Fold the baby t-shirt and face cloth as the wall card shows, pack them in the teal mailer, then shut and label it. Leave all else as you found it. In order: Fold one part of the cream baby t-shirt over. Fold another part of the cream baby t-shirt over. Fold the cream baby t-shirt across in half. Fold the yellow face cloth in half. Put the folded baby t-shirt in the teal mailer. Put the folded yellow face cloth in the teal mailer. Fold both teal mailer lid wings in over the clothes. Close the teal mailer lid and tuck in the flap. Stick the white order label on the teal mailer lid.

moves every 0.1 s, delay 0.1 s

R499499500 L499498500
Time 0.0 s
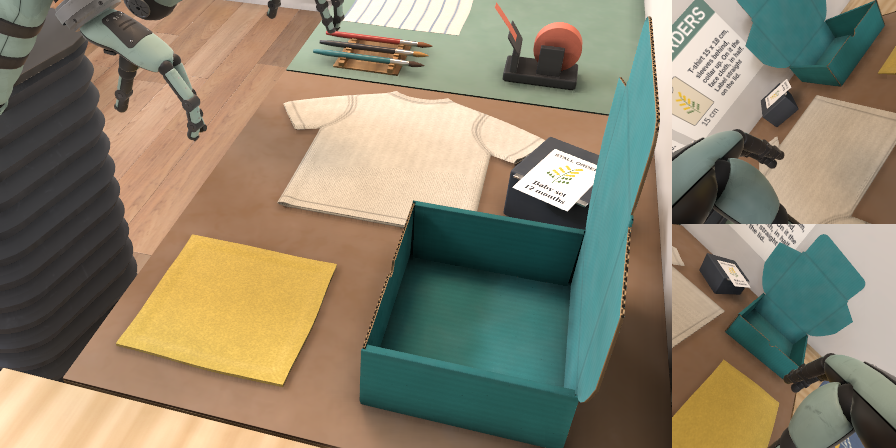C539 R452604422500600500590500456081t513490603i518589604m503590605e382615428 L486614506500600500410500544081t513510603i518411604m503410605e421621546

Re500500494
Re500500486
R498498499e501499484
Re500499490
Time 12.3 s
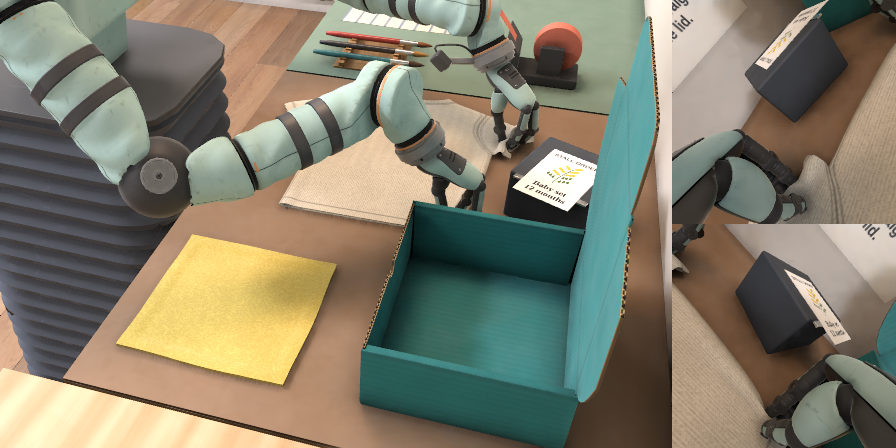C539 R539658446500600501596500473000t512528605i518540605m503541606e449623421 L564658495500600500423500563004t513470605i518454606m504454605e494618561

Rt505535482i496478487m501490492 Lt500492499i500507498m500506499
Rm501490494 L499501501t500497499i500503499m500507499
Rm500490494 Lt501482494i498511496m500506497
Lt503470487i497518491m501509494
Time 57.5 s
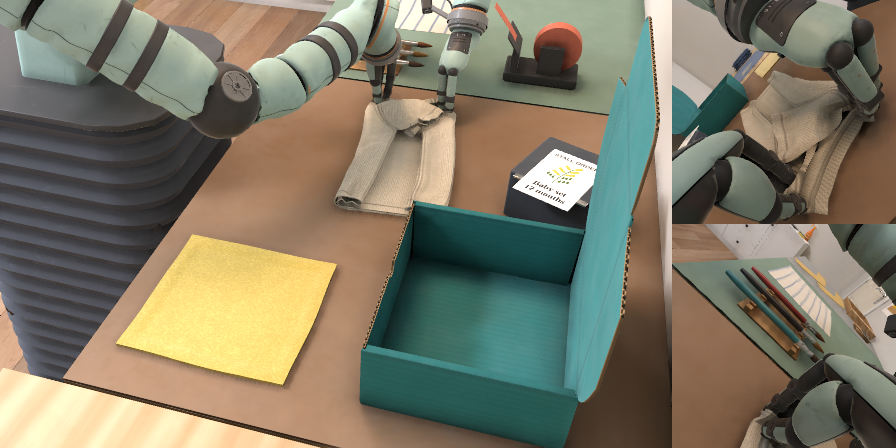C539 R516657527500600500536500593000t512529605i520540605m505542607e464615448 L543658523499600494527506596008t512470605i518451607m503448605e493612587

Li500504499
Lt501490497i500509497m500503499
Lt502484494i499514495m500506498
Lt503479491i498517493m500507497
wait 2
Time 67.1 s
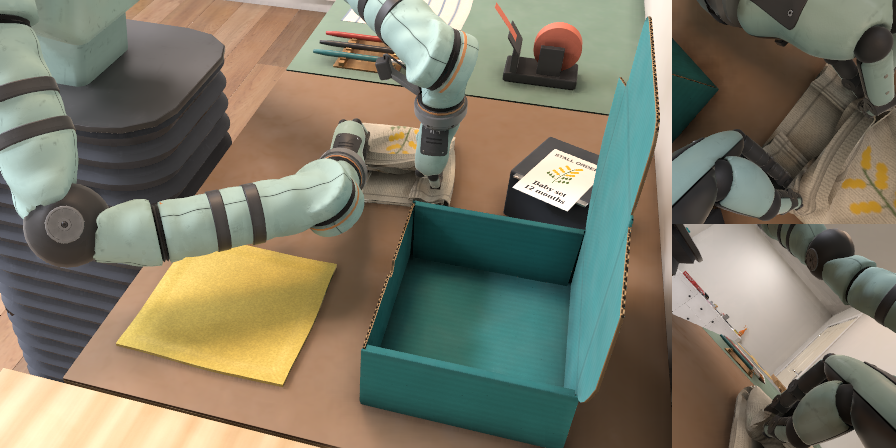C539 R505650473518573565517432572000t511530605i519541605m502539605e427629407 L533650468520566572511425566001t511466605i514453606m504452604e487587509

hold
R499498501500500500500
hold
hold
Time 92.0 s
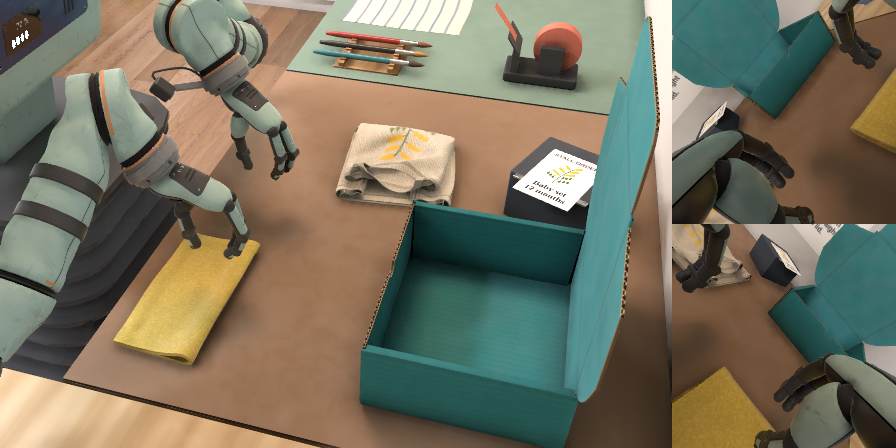C539 R463644417500600500598500482030t513518605i517561606m504561605e412634360 L474645457500600500409500541030t513482604i518439605m503439605e458636532

R499499502e480531535
Re464541562 Le499507495
Re462535571 L499498501
R499499500e470522566
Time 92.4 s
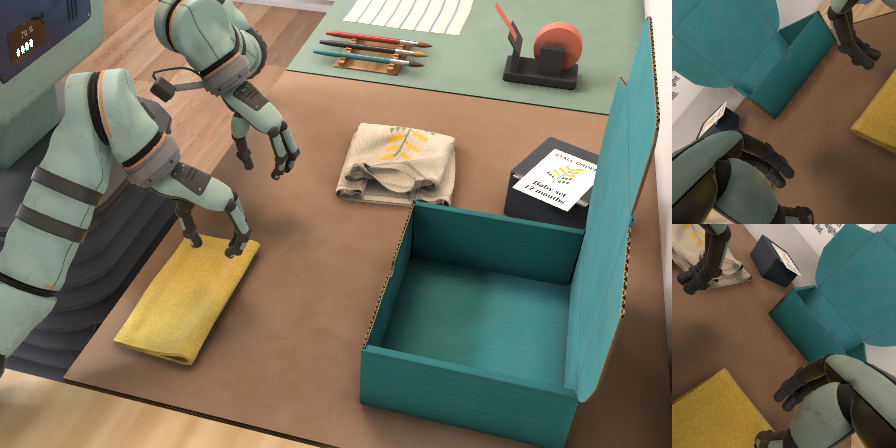C539 R464644417499600501598501482030t513518605i517561606m504561605e403646376 L475645456500600500409500541030t513482604i518439605m503439605e457640530

Re479511552
Re488505533
hold
hold
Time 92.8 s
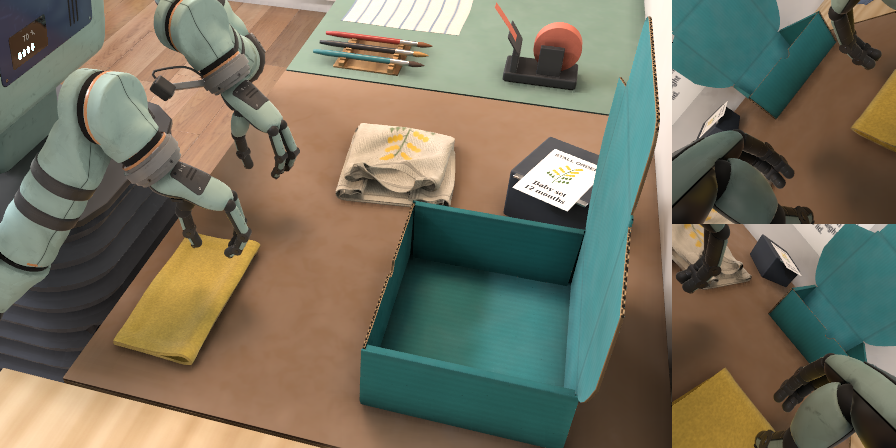C539 R463644417499600500598501482030t513518605i517561606m504561605e393652399 L474645457500600499409500541030t513482604i518439605m503439605e457642528

hold
R506496500t500497500i500502500m500503500 L508497503500504500500t500503500i500497500m500497500
R514493500t500495500i500505500m500505500 L518495507500509500500t500507500i500493500m500493500
R521492500 L525494510500512500500
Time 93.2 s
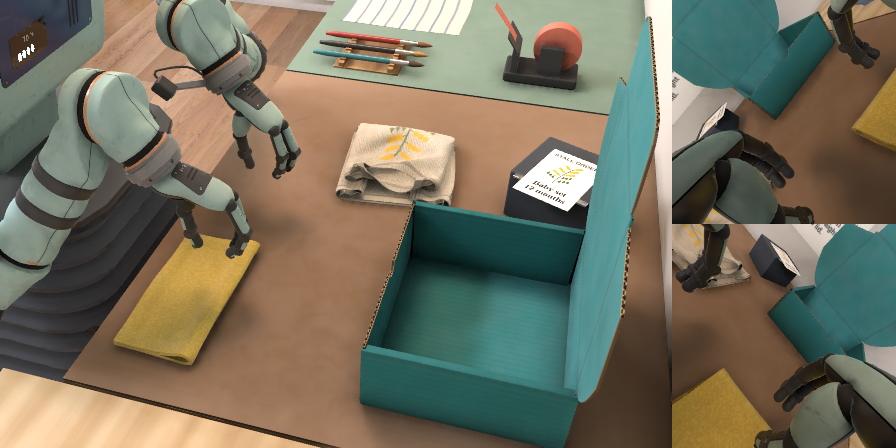C539 R465644417500600500598500482031t513518605i517561606m504561605e395652400 L476644457500600500410500543031t513483604i518439605m503439605e459640530

R525490499e528496501 L529492511500513500500
R527489498e532494494 L532491512500515500500
R528488498e533492490 L533491512500516500500
R528488499500500499500e533491488 L534490512500516500500
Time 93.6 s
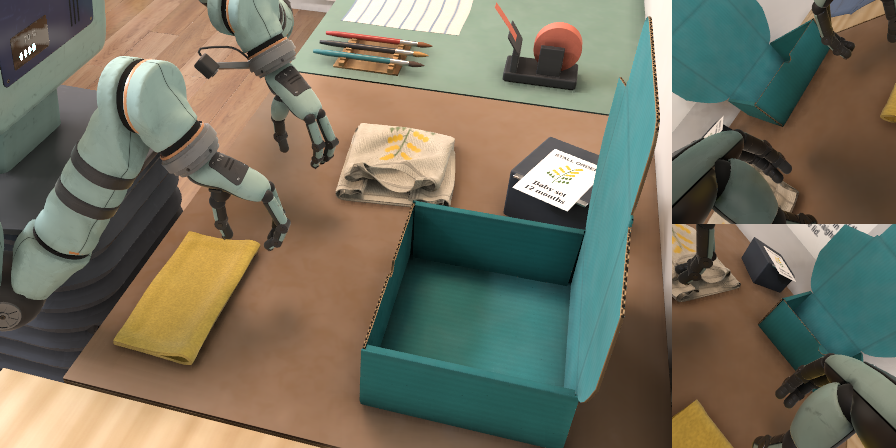C539 R474641417499600500598501482040t513514605i517566606m504565605e407650402 L487642461500600500419500558043t513489604i518433605m503433605e468628544

R526489500e529490491 L534490511500517499500
R524490501e525490495 L533492510499517499500
R521491503e523490492 L531493508499517500500
R516493505e519491489 L527494504500516500500
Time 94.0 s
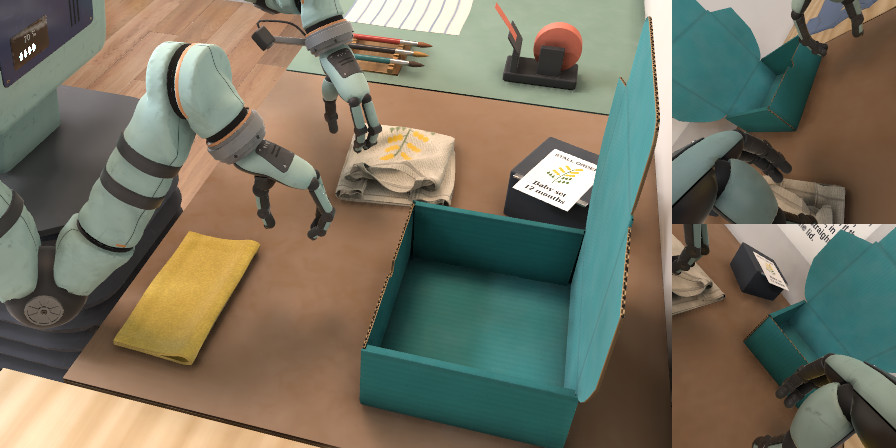C539 R488636417499600500598501482040t513513605i517566606m504566605e420645399 L504638467500600500439500579044t513489604i518433605m503432605e471619552

R511495508e514493493 L522495500500515499500
R507497513500501499500e510495500 L518498496500514499500
R505500518500503499500e509495502 L516500494500513499500
R505501525500505499500e512493501 L514501494500514499500
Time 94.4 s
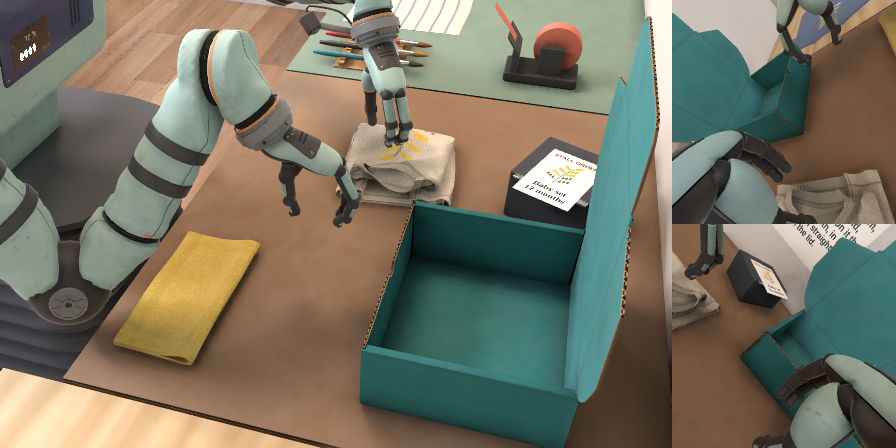C539 R494635421500600500598500481040t513513605i517566606m504566605e426642398 L515637468500600500459500591044t513489604i518433605m503432605e475616551

R505502530500506500500e516491503 L514502494500514500500
R507503535501508500500e518489508 L514503493500514500500
R508504538501509499500e519487513 L513504493500514499500
R508505540501510499500e520484515 L512504494500513499500
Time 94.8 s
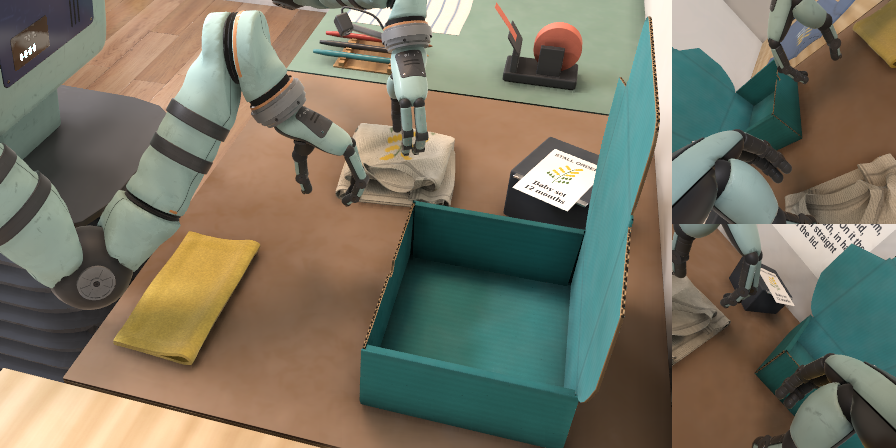C539 R497636435500600499596500472040t513513605i517566606m504566605e433639401 L522639466500600500480500598044t513489604i518433605m503432605e479615545

R508505541501510500500e522481517 L511504494500513500500
R507505540501510500500e522479519 L510504494500512500500
R507505538500510499500e520478520 L509504493500511499500
R507504535501510499500e519476519 L509503494501510499500
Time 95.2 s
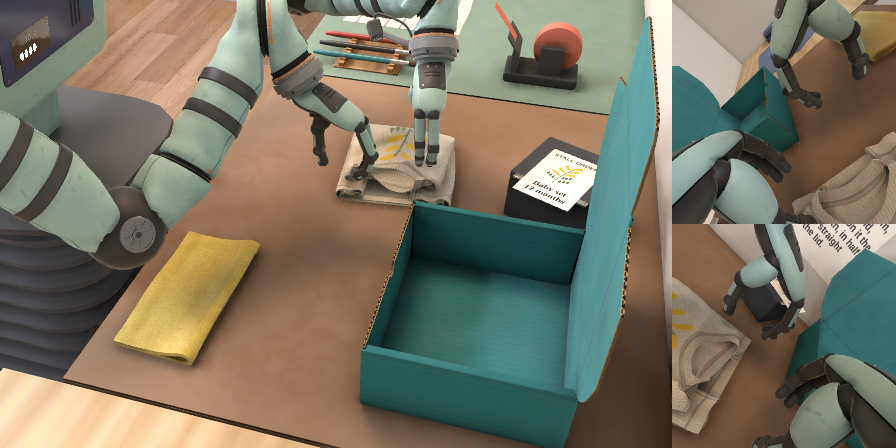C539 R501639453500600499590500457040t513513605i517566606m504566605e441631410 L528641463499600500500500600044t513489604i518433605m503432605e483614538

R505503531501509500500e518475517 L507503495501509499500
R504502525501506500500e516478513 L505502496500507499500
R503500518501504499500e513482509 L504500497500505500500
R501499509e507489504 L502499498500503500500
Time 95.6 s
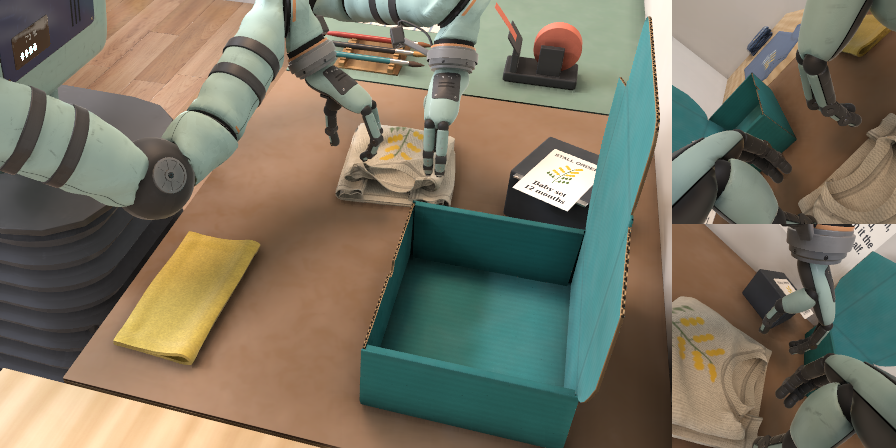C539 R504642467500600499584499445040t513513605i517566606m504566605e448621418 L532644461500600500514500599044t513489604i518433605m503432605e486613532

R499498502501501500500e503495500
hold
R498499499
hold
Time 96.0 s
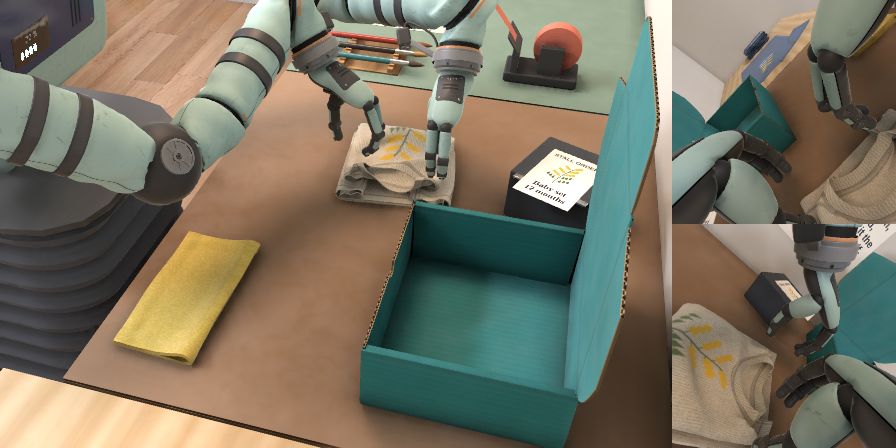C539 R505642469500600499582499443040t513513605i517566606m504566605e450618420 L533644461500600500517500599044t513489604i518433605m503432605e486613531

R498502501500499499500 L498502500501500499500
R498506501499498498500e505496494 L497507500502500499500
R497509502498498497500e507494492 L497510500503500500500
R497510502498498497500e506494494 L497510500503500500500
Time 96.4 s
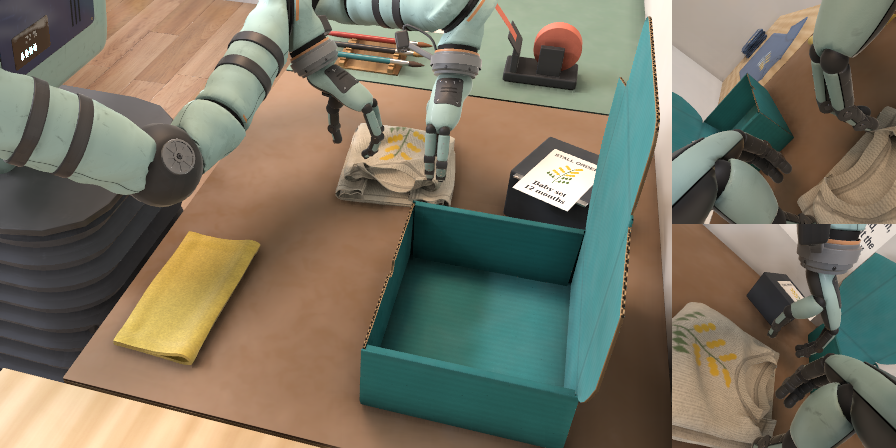C539 R505644470502600499583498444040t513513605i517566606m504566605e451618419 L532646461501600501517499599044t513489604i518433605m503432605e486614531

R497510501498499498500e505495495 L497510500502500499500
R497510501499499498500e505495496 L497510500502500499500
R498509500e504495496 L497508500
R499508499e504494497 L498506500
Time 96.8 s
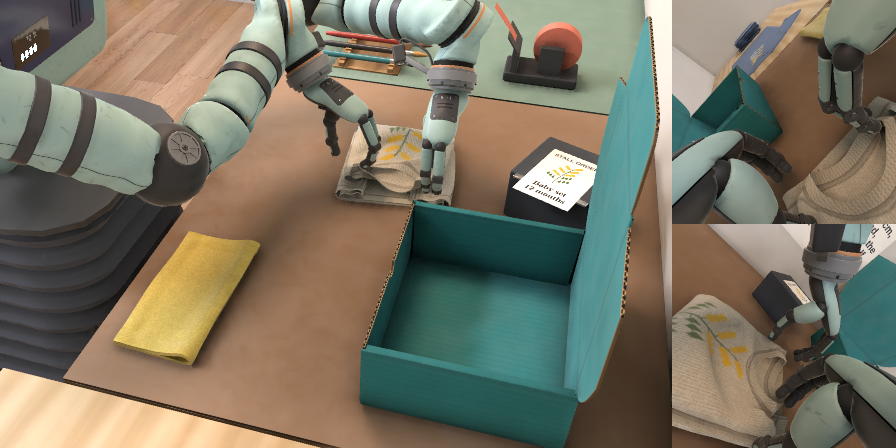C539 R504649471506600496584493446040t513513605i517566606m504566605e453616417 L532651461501600505517495599044t513489604i518433605m503432605e485616530

R499507500e505494497 L499506499
R499507500e505495498 L499506499
R499507499e504495498 L499506500
R498507499e503495498 L499505500
